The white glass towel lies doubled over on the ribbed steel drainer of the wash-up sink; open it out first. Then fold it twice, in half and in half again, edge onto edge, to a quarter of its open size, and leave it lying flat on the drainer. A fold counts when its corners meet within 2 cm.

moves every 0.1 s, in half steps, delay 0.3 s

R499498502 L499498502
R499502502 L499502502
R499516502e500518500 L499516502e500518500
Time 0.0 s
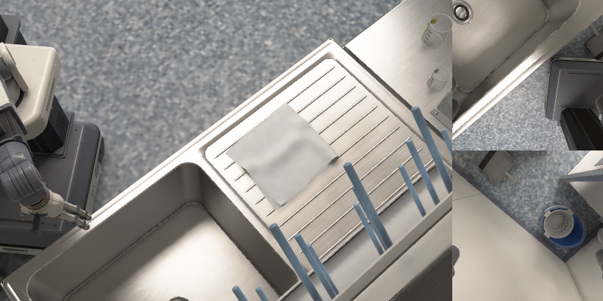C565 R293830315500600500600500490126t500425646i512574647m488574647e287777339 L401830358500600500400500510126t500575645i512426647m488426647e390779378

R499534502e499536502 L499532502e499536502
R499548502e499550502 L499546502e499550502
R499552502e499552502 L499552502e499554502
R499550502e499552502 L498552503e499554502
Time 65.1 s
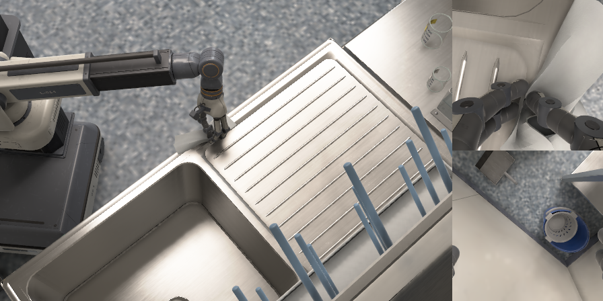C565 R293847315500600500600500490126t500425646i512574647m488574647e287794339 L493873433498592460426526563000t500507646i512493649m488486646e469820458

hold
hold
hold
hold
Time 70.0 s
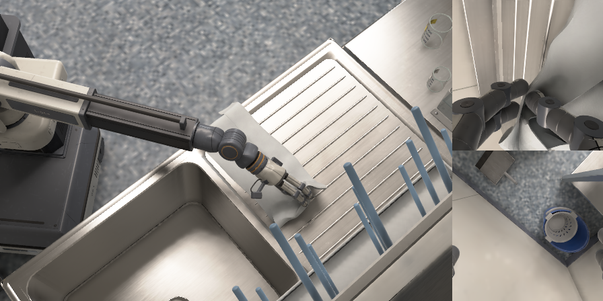C565 R293847315500600500600500490126t500425646i512574647m488574647e287794339 L554868383577546456466588534000t500507646i512493649m488486646e483839418

Lt500496497i500506496m500500499
Lt500507499i500494498m500495501
Lt500516499i500486498m500492501
Lt500518500i500483499m500492501
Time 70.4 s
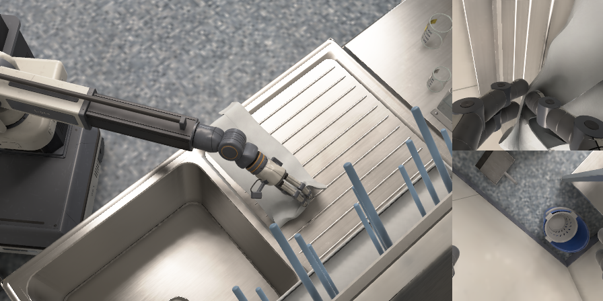C565 R293847315500600500600500490126t500425646i512574647m488574647e287794339 L554868383577546456466588534000t500507646i512493649m488486646e483839418

Lt500512500
Li500494500m500497500
hold
hold
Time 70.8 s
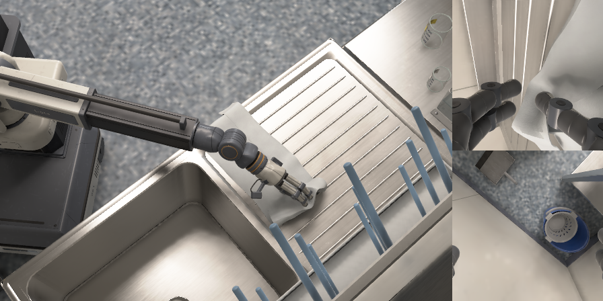C565 R293847315500600500600500490126t500425646i512574647m488574647e287794339 L554868383577546456466588534015t500516645i512486647m488481646e483839418

hold
L497486501t500503500i500497500m500497500
L497474501t500508500i500492500m500492500
L498456503
L498442503
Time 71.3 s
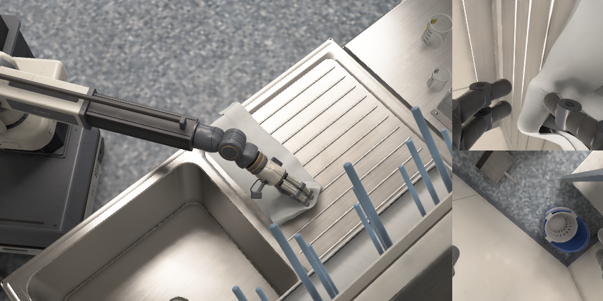C565 R293847315500600500600500490126t500425646i512574647m488574647e287794339 L554868383577546456466588534030t500524645i512477647m488477647e483839418

L495440504497496505500
L491450506491492511500
L487464508485488516500
L485478512481486521500
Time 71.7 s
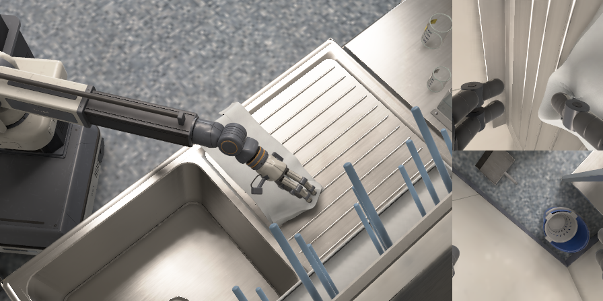C565 R293847315500600500600500490126t500425646i512574647m488574647e287794339 L554859383577546456466588534045t500531645i512470647m488470647e483832418

L484486513479484525500
L483488515478482526500
L483488515476480525500
L481486514476482525500
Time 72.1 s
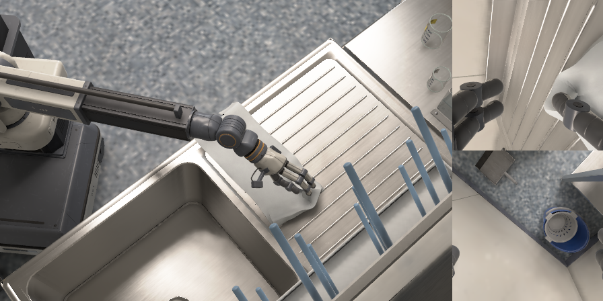C565 R293847315500600500600500490126t500425646i512574647m488574647e287794339 L552853385574552457452585521046t500532645i512469647m488469647e482824418

L481488514477482528500
L483488515477482528500
L483488515478482526500
L483488515478482526500
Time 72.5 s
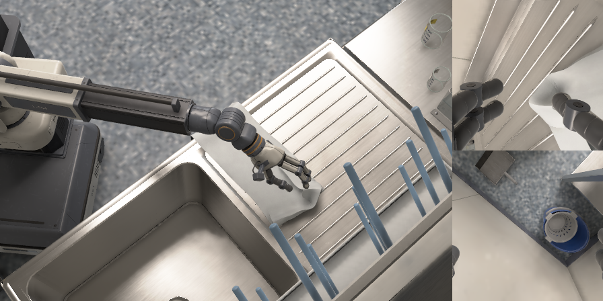C565 R293847315500600500600500490126t500425646i512574647m488574647e287794339 L548851388569558458436576499046t500532645i512469647m488469647e482819420

L483490515478482526500
L483490515476482525500
L483488515476482525500
L483488515478482526500
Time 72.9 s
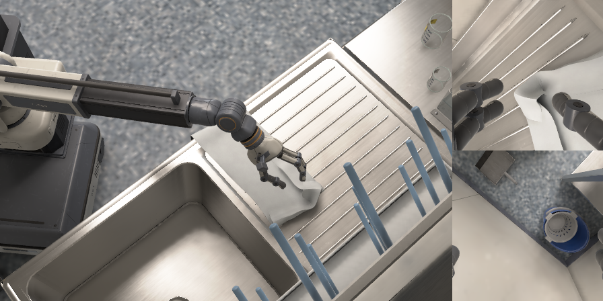C565 R293847315500600500600500490126t500425646i512574647m488574647e287794339 L545850391563565457423561479046t500532645i512469647m488469647e482815423

L481488514478482526500
L480490516478482526500
L476490522481482526500
L468490531487482527500
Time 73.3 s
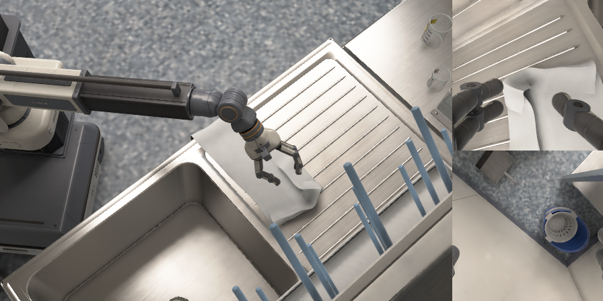C565 R293847315500600500600500490126t500425646i512574647m488574647e287794339 L542849393556569454418540460046t500532645i512469647m488469647e483811427

L452490548499484528500
L438492562510486528500
L428494575518486528500
L424494580519486529500
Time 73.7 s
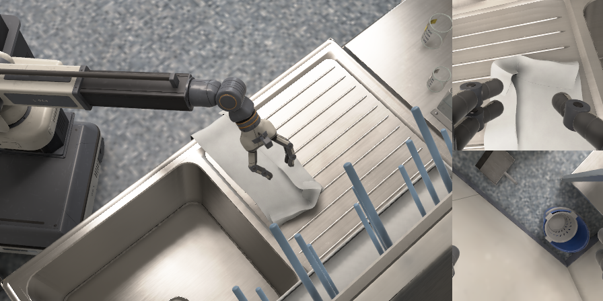C565 R293847315500600500600500490126t500425646i512574647m488574647e287794339 L536847399549573453418519445046t500532645i512469647m488469647e482808432

L424496580522488529500
L430496574520490528500
L446496558515492521500
L463496538512494515500
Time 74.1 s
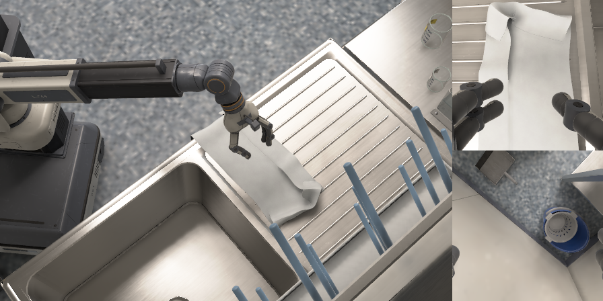C565 R293847315500600500600500490126t500425646i512574647m488574647e287794339 L521847414537587466421509439046t500532645i512469647m488469647e475801438

L481496519
hold
hold
hold
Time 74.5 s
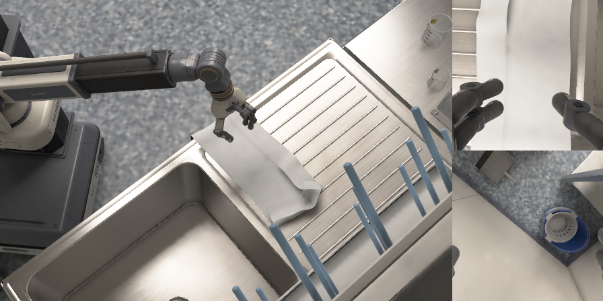C565 R293847315500600500600500490126t500425646i512574647m488574647e287794339 L512847424527593476424506436046t500532645i512469647m488469647e471797442

L498504511501500503500t500503500i500497500m500497500
L496512524502500504500
L496524543504500505500
L495534559506500509500
L494542572508502510500
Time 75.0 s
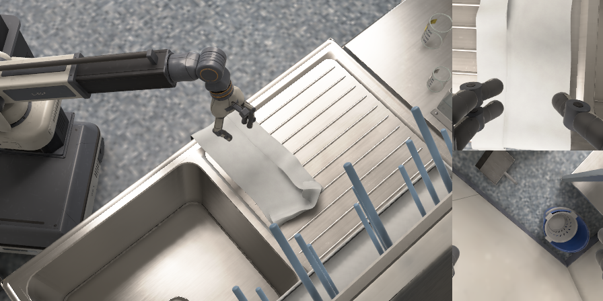C565 R293847315500600500600500490126t500425646i512574647m488574647e287794339 L511847426526594478424505435046t500532645i512469647m488469647e471797443

L494546575508502510500
L494546565506500509500
L496546550505500508500
L496544528
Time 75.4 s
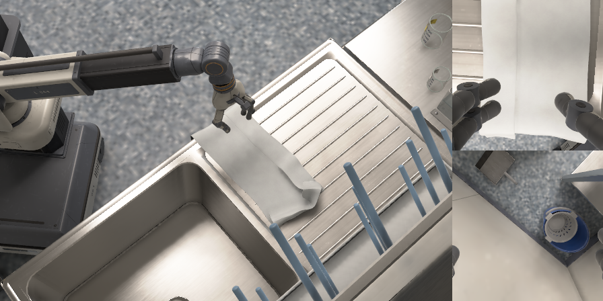C565 R293847315500600500600500490126t500425646i512574647m488574647e287794339 L510855437520596481423504436051t500534645i512467647m488467647e474802450

L498540513502500501500
L498528503
L499518502
hold
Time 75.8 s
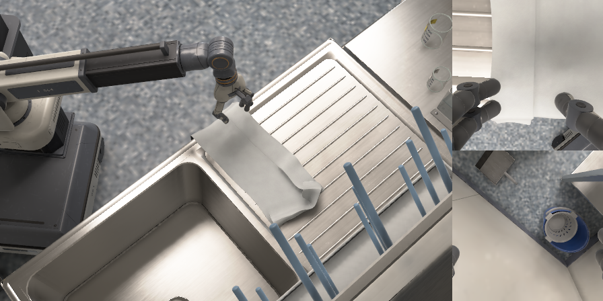C565 R293847315500600500600500490126t500425646i512574647m488574647e287794339 L510865447515598484423502437051t500535645i512467647m488467647e476810458

L497500501
hold
hold
L500500500
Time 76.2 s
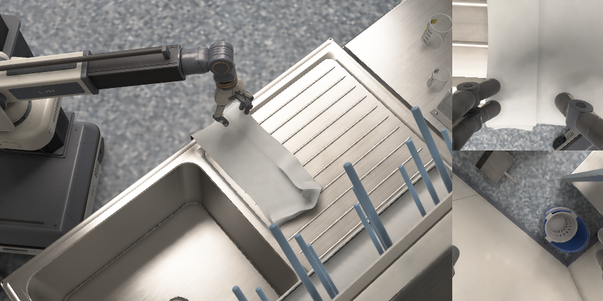C565 R293847315500600500600500490126t500425646i512574647m488574647e287794339 L510870448515598485423502436051t500535645i512467647m488467647e476814458

L499504502
L497510501
L497514501
L497512501
L499508502
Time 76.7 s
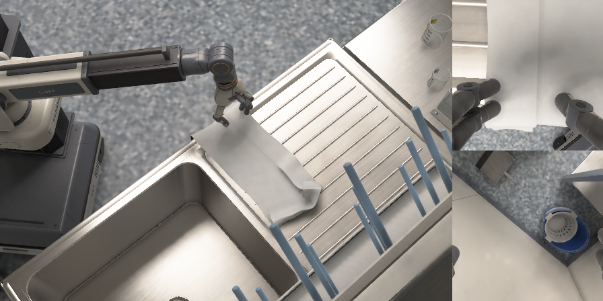C565 R293847315500600500600500490126t500425646i512574647m488574647e287794339 L510871448515598485423502436051t500535645i512467647m488467647e476815458

L499504502
hold
hold
hold
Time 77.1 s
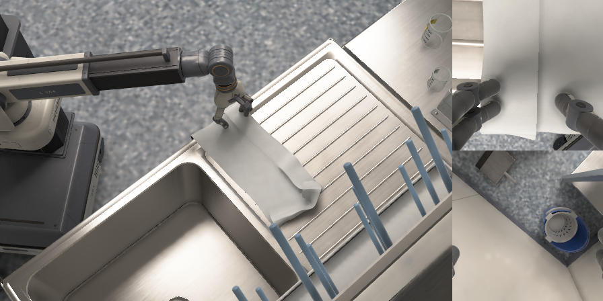C565 R293847315500600500600500490126t500425646i512574647m488574647e287794339 L510873448515598485423502437051t500535645i512467647m488467647e475817458

hold
L501500503t500508500i500492500m500490500
L502500504t500517500i500483500m500479500
L504500505t500524500i500476500m500467498
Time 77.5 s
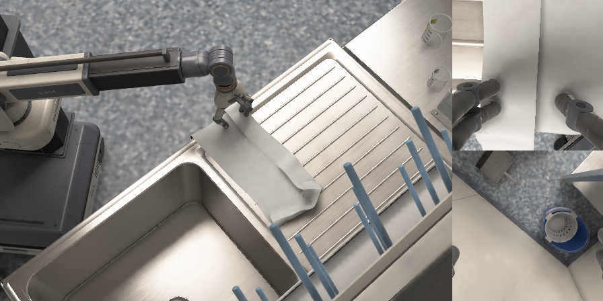C565 R293847315500600500600500490126t500425646i512574647m488574647e287794339 L510874448516598485423503437051t500535645i512467647m488467646e475818458

L503500507499500502500t500522500i500478500m500464497
L503500507m500471495
L504498505t500508499m500482495
L504498505t500505499m500503501
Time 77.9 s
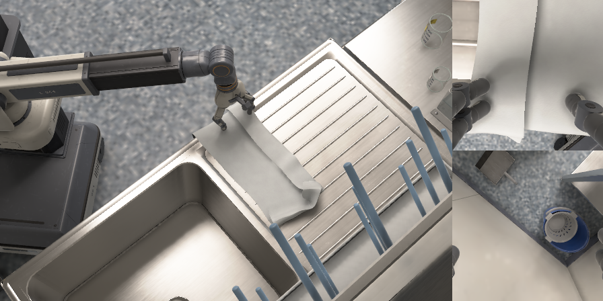C565 R293847315500600500600500490126t500425646i512574647m488574647e287794339 L510874448515598485423502437080t500549646i512453647m488451647e476818458

L504498505t500503499m500512503
L504496505m500514504
L504496505
L504496505t500496501i500501500m500504502
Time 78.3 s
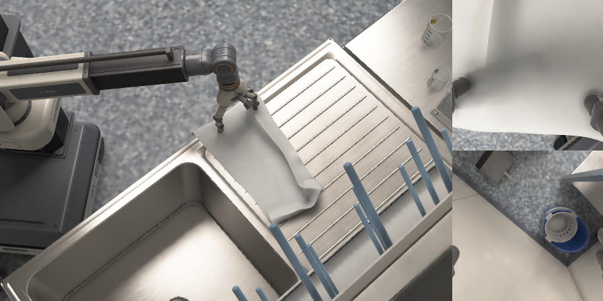C565 R293847315500600500600500490126t500425646i512574647m488574647e287794339 L511874449514598485423501437115t500563645i512439647m488424642e478818459

L504498505t500491502i500504501m500505502
L503498507t500490502m500505502
L503498507499500502500
L504500505i500503500
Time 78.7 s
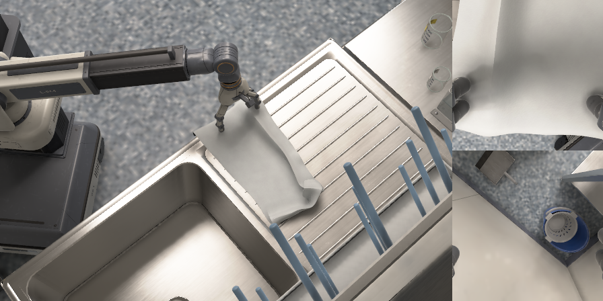C565 R293847315500600500600500490126t500425646i512574647m488574647e287794339 L512874450515598485423502437111t500565645i512439647m488436646e479818460

L504500505m500503500
L503500507i500501500m500502500
L503502507t500501500
L504500505t500501499i500500499
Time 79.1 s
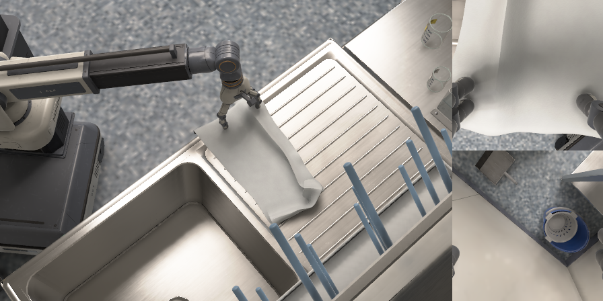C565 R293847315500600500600500490126t500425646i512574647m488574647e287794339 L514874451514598485423501437097t500555647i512443648m488440648e480817460

L504500505i500500499
Lt500501499m500499499
hold
Lt500507500i500494500m500496499
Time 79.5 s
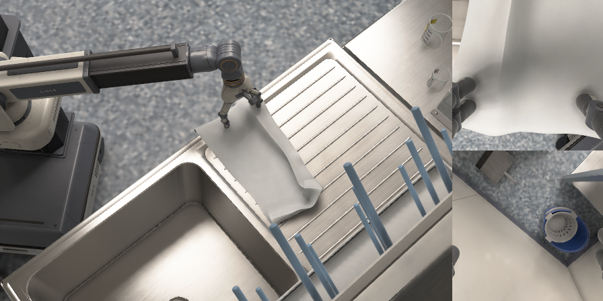C565 R293847315500600500600500490126t500425646i512574647m488574647e287794339 L515874452515598485423502437096t500556647i512444648m488442647e481817461

L499500502m500495500
hold
Lm500497500
hold
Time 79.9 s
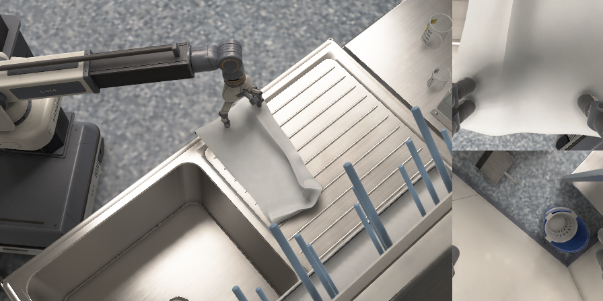C565 R293847315500600500600500490126t500425646i512574647m488574647e287794339 L515874452514598485423501437098t500557646i512443647m488441646e481817461

hold
hold
L497488501t500495499i500503499m500504500
L498474499t500487499i500511499m500512500
